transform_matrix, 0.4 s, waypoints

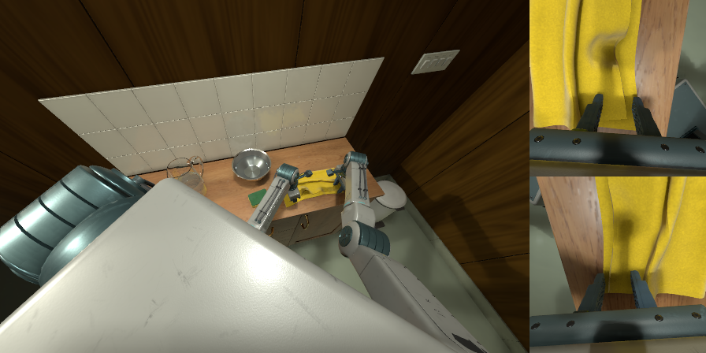R 690 -40 828, 0 0 -100, 72 70 0, 35. L 529 129 829, 16 -17 -97, -69 -72 1, 40. Camera 117 38 1594, 47 29 -83, 52 -85 0
right matrix: -0.697 0.717 0.001 0.690 0.717 0.697 -0.005 -0.040 -0.004 -0.003 -1.000 0.828; gripper: 0.035
left matrix: 0.701 -0.694 0.164 0.529 -0.674 -0.720 -0.168 0.129 0.234 0.007 -0.972 0.829; gripper: 0.040

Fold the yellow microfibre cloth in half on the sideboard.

right matrix: -0.696 0.718 0.003 0.690 0.718 0.696 -0.004 -0.040 -0.005 -0.001 -1.000 0.818
left matrix: 0.709 -0.687 0.158 0.530 -0.670 -0.727 -0.154 0.130 0.221 0.003 -0.975 0.819
